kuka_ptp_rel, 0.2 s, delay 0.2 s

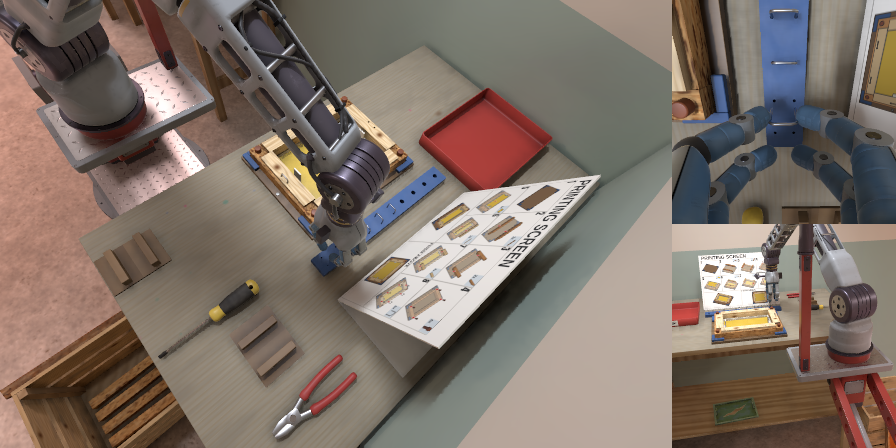R joints -18 42 89 0 50 16, 889 190 889, 0 0 -100, 100 2 0, 20, tips 18 -18 146, 18 18 146, -18 14 145, -18 -14 145. Torso joints 380. Base. Camera 1036 -15 1505, -27 35 -90, 65 75 10

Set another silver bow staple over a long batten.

PTP_REL {A1 -0.55, A2 -0.69, A3 -0.03, A4 0.30, A5 1.09, A6 -7.29}
GRIP(5.4)
SET_thumb({thumb_x 0.0, thumb_y -1.6, thumb_z 1.0})
SET_index({index_x 0.0, index_y 1.1, index_z 1.0})
SET_middle({middle_x 0.0, middle_y 1.1, middle_z 0.0})
